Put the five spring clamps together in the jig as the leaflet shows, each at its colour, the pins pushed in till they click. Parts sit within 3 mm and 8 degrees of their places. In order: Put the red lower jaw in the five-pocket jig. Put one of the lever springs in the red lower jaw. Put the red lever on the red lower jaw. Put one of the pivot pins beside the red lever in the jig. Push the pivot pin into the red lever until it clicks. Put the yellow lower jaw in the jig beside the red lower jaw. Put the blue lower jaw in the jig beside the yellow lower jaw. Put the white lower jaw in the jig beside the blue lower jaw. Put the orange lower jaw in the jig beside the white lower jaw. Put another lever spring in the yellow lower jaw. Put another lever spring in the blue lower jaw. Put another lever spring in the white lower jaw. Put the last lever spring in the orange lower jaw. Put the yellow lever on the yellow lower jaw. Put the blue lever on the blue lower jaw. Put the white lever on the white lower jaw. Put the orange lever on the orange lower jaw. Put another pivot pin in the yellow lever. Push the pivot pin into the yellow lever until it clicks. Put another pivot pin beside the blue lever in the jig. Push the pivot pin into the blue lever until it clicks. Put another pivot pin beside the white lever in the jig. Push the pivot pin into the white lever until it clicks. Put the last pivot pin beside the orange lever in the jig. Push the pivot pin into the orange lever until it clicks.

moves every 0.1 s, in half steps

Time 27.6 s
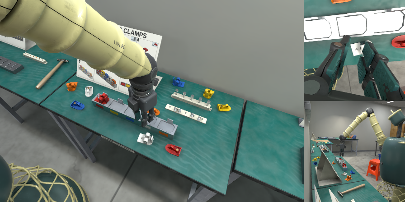C551 R495633335503600502560500420025e444489267

R555516458512566478500
R553516458508566475500
R551518461504566474500
R552522464500568474500
R552526464498568473500
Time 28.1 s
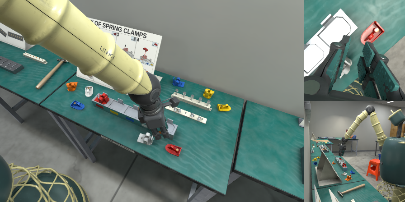C551 R511638323526596500499500400025e429488290

R550528465494564475500
R539526472493552479500
R527522484494536485500
R514516490495520491500
R503510496
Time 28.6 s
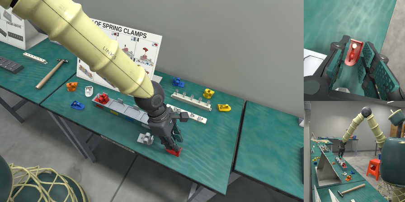C551 R520644316538591483457501410025e421499320

R500504500
R500502500498500500500
hold
hold
hold
